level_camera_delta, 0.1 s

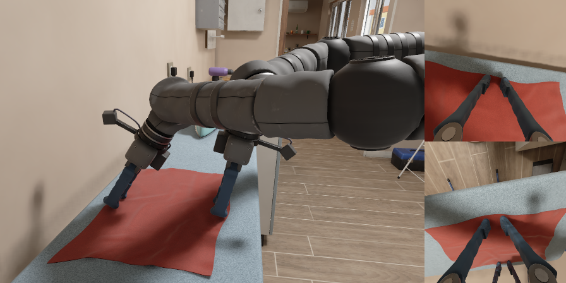R 23 323 523, -23 97 2, -12 -1 -99, 25. L -203 322 551, -54 84 6, 13 1 99, 25. Camera 1223, 1 33 94, 100 -2 0

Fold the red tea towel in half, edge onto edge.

R499506500500500500500 L497505500500500500500
